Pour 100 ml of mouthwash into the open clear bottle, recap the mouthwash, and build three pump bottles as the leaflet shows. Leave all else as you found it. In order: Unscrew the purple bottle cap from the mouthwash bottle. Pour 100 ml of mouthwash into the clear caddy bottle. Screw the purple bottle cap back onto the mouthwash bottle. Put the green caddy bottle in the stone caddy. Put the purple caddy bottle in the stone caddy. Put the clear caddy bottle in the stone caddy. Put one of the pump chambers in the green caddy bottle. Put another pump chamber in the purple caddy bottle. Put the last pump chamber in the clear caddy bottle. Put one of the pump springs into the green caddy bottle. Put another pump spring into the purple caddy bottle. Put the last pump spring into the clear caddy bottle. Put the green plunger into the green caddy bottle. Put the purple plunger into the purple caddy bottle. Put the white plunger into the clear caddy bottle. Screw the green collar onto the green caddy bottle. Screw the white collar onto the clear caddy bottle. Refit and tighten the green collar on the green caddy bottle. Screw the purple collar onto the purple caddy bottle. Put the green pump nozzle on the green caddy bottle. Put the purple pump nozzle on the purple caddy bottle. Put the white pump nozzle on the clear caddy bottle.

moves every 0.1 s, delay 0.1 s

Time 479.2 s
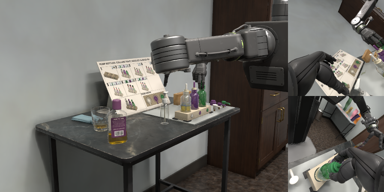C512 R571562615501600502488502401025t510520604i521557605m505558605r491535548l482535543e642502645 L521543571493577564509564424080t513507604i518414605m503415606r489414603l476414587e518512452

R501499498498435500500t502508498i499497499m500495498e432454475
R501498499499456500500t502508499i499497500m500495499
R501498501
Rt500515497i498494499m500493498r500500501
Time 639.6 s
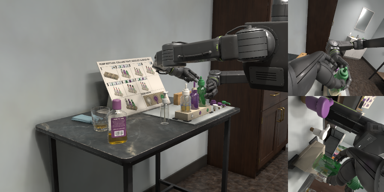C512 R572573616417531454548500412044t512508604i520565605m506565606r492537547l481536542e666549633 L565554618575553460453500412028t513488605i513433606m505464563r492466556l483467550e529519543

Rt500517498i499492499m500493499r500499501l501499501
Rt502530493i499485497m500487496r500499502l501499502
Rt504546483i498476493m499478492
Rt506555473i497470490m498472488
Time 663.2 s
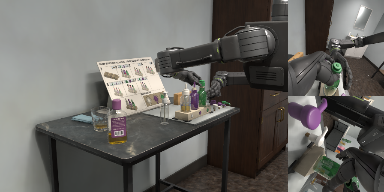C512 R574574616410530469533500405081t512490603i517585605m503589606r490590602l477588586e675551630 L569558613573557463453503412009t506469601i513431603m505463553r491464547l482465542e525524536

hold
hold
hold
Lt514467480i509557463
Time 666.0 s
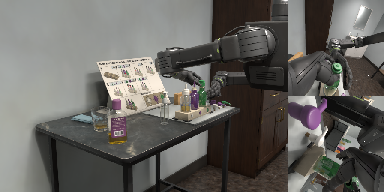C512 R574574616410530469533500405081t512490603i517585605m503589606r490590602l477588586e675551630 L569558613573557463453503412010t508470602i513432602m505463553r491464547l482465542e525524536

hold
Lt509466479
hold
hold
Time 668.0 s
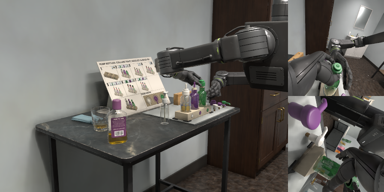C512 R574574616410530469533500405081t512490603i517585605m503589606r490590602l477588586e675551630 L569558613573557463453503412010t508470602i513433602m505463553r491464547l482465542e525524536

hold
hold
hold
hold
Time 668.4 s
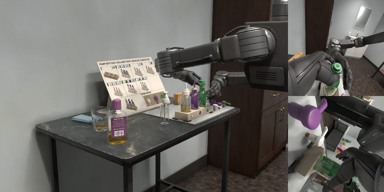C512 R574574616410530469533500405081t512490603i517585605m503589606r490590602l477588586e675551630 L569558613573557463453503412010t508470602i513433602m505463553r491464547l482465542e525524536

hold
hold
hold
hold
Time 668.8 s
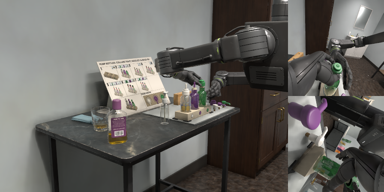C512 R574574616410530469533500405081t512490603i517585605m503589606r490590602l477588586e675551630 L569558613573557463453503412010t508470602i513433602m505463553r491464547l482465542e525524536

hold
hold
hold
hold
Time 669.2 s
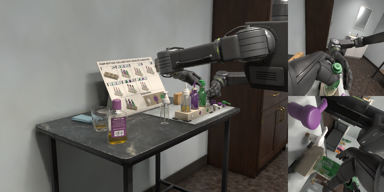C512 R574574616410530469533500405081t512490603i517585605m503589606r490590602l477588586e675551630 L569558613573557463453503412010t508470602i513433602m505463553r491464547l482465542e525524536

hold
hold
hold
hold
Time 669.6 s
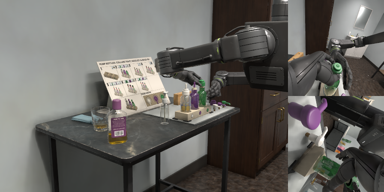C512 R574574616410530469533500405081t512490603i517585605m503589606r490590602l477588586e675551630 L569558613573557463453503412010t508470602i513433602m505463553r491464547l482465542e525524536

hold
hold
hold
hold
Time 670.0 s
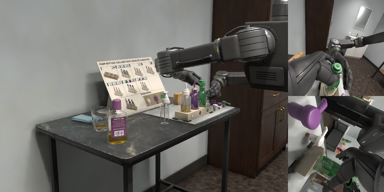C512 R574574616410530469533500405081t512490603i517585605m503589606r490590602l477588586e675551630 L569558613573557463453503412010t508470602i513433602m505463553r491464547l482465542e525524536

hold
hold
hold
hold
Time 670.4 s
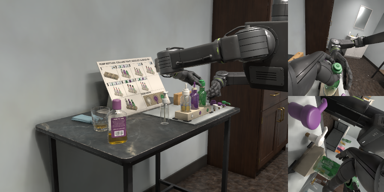C512 R574574616410530469533500405081t512490603i517585605m503589606r490590602l477588586e675551630 L569558613573557463453503412010t508470602i513433602m505463553r491464547l482465542e525524536

hold
hold
hold
hold
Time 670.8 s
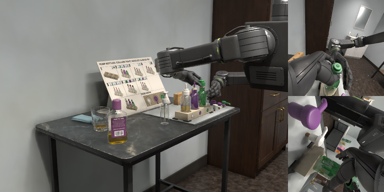C512 R574574616410530469533500405081t512490603i517585605m503589606r490590602l477588586e675551630 L569558613573557463453503412010t508470602i513433602m505463553r491464547l482465542e525524536

hold
hold
hold
hold
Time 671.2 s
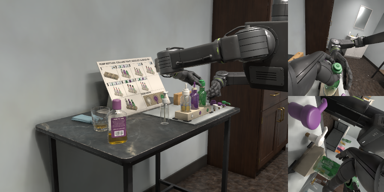C512 R574574616410530469533500405081t512490603i517585605m503589606r490590602l477588586e675551630 L569558613573557463453503412010t508470602i513433602m505463553r491464547l482465542e525524536

hold
hold
hold
hold
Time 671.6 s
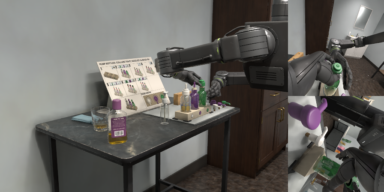C512 R574574616410530469533500405081t512490603i517585605m503589606r490590602l477588586e675551630 L569558613573557463453503412010t508470602i513433602m505463553r491464547l482465542e525524536

hold
hold
hold
hold
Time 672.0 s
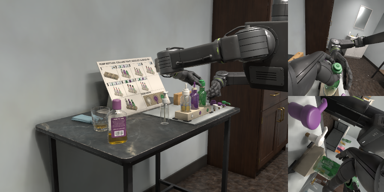C512 R574574616410530469533500405081t512490603i517585605m503589606r490590602l477588586e675551630 L569558613573557463453503412010t508470602i513433602m505463553r491464547l482465542e525524536

hold
hold
hold
hold
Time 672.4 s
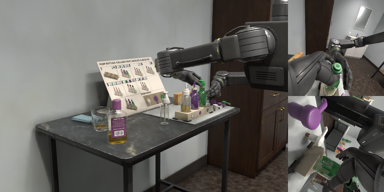C512 R574574616410530469533500405081t512490603i517585605m503589606r490590602l477588586e675551630 L569558613573557463453503412010t508470602i513433602m505463553r491464547l482465542e525524536

hold
hold
hold
hold
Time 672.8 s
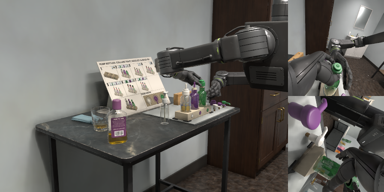C512 R574574616410530469533500405081t512490603i517585605m503589606r490590602l477588586e675551630 L569558613573557463453503412010t508470602i513433602m505463553r491464547l482465542e525524536

hold
hold
hold
hold
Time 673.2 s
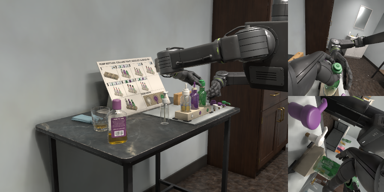C512 R574574616410530469533500405081t512490603i517585605m503589606r490590602l477588586e675551630 L569558613573557463453503412010t508470602i513433602m505463553r491464547l482465542e525524536

hold
hold
hold
hold
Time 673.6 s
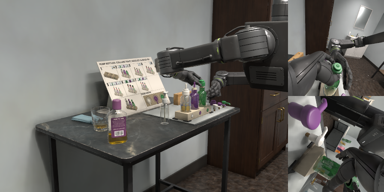C512 R574574616410530469533500405081t512490603i517585605m503589606r490590602l477588586e675551630 L569558613573557463453503412010t508470602i513433602m505463553r491464547l482465542e525524536

hold
hold
hold
hold
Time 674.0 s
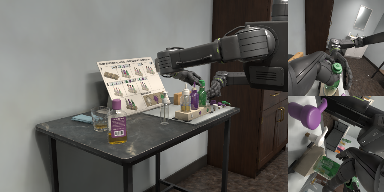C512 R574574616410530469533500405081t512490603i517585605m503589606r490590602l477588586e675551630 L569558613573557463453503412010t508470602i513433602m505463553r491464547l482465542e525524536

hold
hold
hold
hold
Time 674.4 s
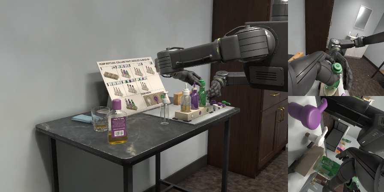C512 R574574616410530469533500405081t512490603i517585605m503589606r490590602l477588586e675551630 L569558613573557463453503412010t508470602i513433602m505463553r491464547l482465542e525524536

hold
hold
hold
hold
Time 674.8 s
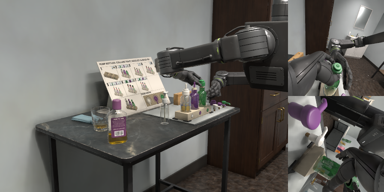C512 R574574616410530469533500405081t512490603i517585605m503589606r490590602l477588586e675551630 L569558613573557463453503412010t508470602i513433602m505463553r491464547l482465542e525524536

hold
hold
hold
hold
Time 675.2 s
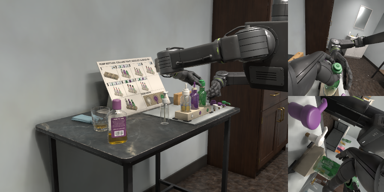C512 R574574616410530469533500405081t512490603i517585605m503589606r490590602l477588586e675551630 L569558613573557463453503412010t508470602i513433602m505463553r491464547l482465542e525524536

hold
hold
hold
hold
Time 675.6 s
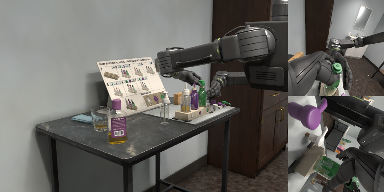C512 R574574616410530469533500405081t512490603i517585605m503589606r490590602l477588586e675551630 L569558613573557463453503412010t508470602i513433602m505463553r491464547l482465542e525524536

hold
hold
hold
hold
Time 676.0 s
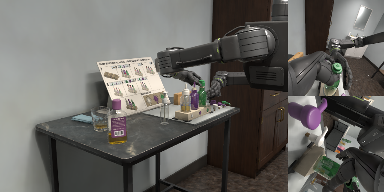C512 R574574616410530469533500405081t512490603i517585605m503589606r490590602l477588586e675551630 L569558613573557463453503412010t508470602i513433602m505463553r491464547l482465542e525524536

hold
hold
hold
hold
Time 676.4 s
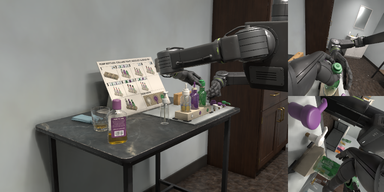C512 R574574616410530469533500405081t512490603i517585605m503589606r490590602l477588586e675551630 L569558613573557463453503412010t508470602i513433602m505463553r491464547l482465542e525524536

hold
hold
hold
hold
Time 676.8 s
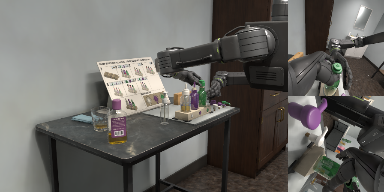C512 R574574616410530469533500405081t512490603i517585605m503589606r490590602l477588586e675551630 L569558613573557463453503412010t508470602i513433602m505463553r491464547l482465542e525524536

hold
hold
hold
hold
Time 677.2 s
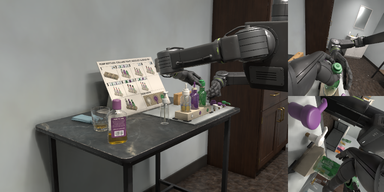C512 R574574616410530469533500405081t512490603i517585605m503589606r490590602l477588586e675551630 L569558613573557463453503412010t508470602i513433602m505463553r491464547l482465542e525524536

hold
hold
hold
hold
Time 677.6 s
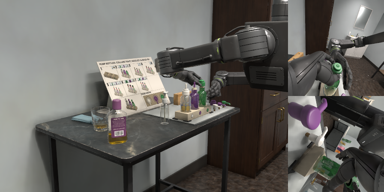C512 R574574616410530469533500405081t512490603i517585605m503589606r490590602l477588586e675551630 L569558613573557463453503412010t508470602i513433602m505463553r491464547l482465542e525524536

hold
hold
hold
hold
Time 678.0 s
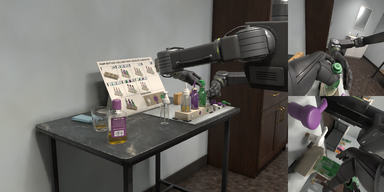C512 R574574616410530469533500405081t512490603i517585605m503589606r490590602l477588586e675551630 L569558613573557463453503412010t508470602i513433602m505463553r491464547l482465542e525524536

hold
hold
hold
hold
